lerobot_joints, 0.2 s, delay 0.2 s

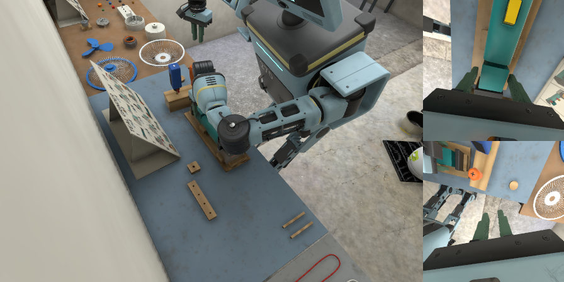R joints 128 81 -78 141 113 -104 28, 289 -326 269, 0 0 -100, 57 -82 0, 20. L joints 98 -3 -90 96 -105 93 18, 355 -105 71, 0 0 -100, 99 15 0, 66. Torso joints 429. Base. Camera 634 587 861, -25 -54 -81, -92 39 3
{"right_j1.pos": 128.4, "right_j2.pos": 81.5, "right_j3.pos": -77.5, "right_j4.pos": 141.3, "right_j5.pos": 112.8, "right_j6.pos": -104.4, "right_j7.pos": 28.3, "right_grip.pos": 18, "left_j1.pos": 98.4, "left_j2.pos": -3.3, "left_j3.pos": -90.0, "left_j4.pos": 96.1, "left_j5.pos": -105.4, "left_j6.pos": 92.6, "left_j7.pos": 17.8, "left_grip.pos": 60, "t1.pos": 429.5, "forward.pos": 0.0, "left.pos": 0.0, "turn_left.pos": 0.0}

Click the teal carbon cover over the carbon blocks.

{"right_j1.pos": 128.4, "right_j2.pos": 81.7, "right_j3.pos": -77.5, "right_j4.pos": 141.2, "right_j5.pos": 112.7, "right_j6.pos": -104.5, "right_j7.pos": 28.6, "right_grip.pos": 22, "left_j1.pos": 98.7, "left_j2.pos": -3.4, "left_j3.pos": -89.8, "left_j4.pos": 96.1, "left_j5.pos": -105.0, "left_j6.pos": 93.0, "left_j7.pos": 17.8, "left_grip.pos": 62, "t1.pos": 429.4, "forward.pos": 0.0, "left.pos": 0.0, "turn_left.pos": 0.0}
